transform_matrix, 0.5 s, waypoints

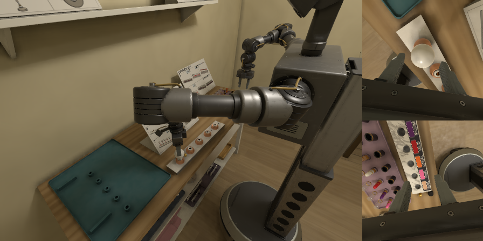R 373 -421 181, 0 0 -100, -100 4 0, 45. L 450 310 121, 0 0 -100, 65 -76 0, 66. Base. Camera 65 755 722, 50 -63 -59, -81 -58 -7
right matrix: -0.039 -0.999 0.004 0.373 -0.999 0.039 0.002 -0.421 -0.002 -0.004 -1.000 0.181; gripper: 0.045
left matrix: 0.763 0.646 -0.002 0.450 0.646 -0.763 -0.004 0.310 -0.004 0.002 -1.000 0.121; gripper: 0.066
base: 0.000 0.000 0.000

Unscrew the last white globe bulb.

left matrix: 0.763 0.646 0.001 0.450 0.646 -0.763 -0.001 0.310 0.000 0.001 -1.000 0.094; gripper: 0.067
